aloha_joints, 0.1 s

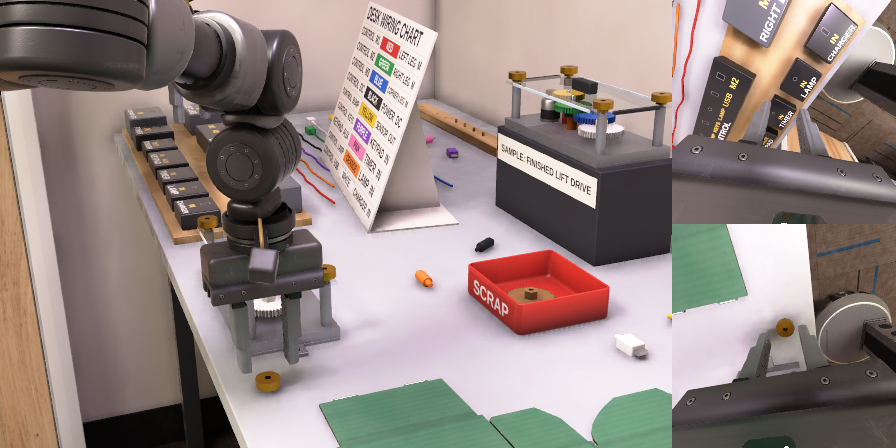R joints 115 62 -130 122 -69 1 -126, 408 -419 839, 0 0 -100, -100 -4 0, 38. L joints 120 29 -111 125 -70 18 -66, 434 192 953, 0 0 -100, -94 -33 0, 35. Torso joints 652. Base. Camera 251 -1207 1272, 27 90 -35, 95 -30 -3
[2.091, 0.503, -1.932, 2.188, -1.226, 0.312, -1.150, 0.32, 2.013, 1.077, -2.263, 2.129, -1.211, 0.024, -2.201, 0.34, 0.652, 0.000, 0.000, 0.000]

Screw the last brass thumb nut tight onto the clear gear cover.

[2.091, 0.502, -1.932, 2.188, -1.226, 0.312, -1.151, 0.32, 2.002, 1.078, -2.264, 2.128, -1.204, 0.014, -2.203, 0.34, 0.652, 0.000, 0.000, 0.000]
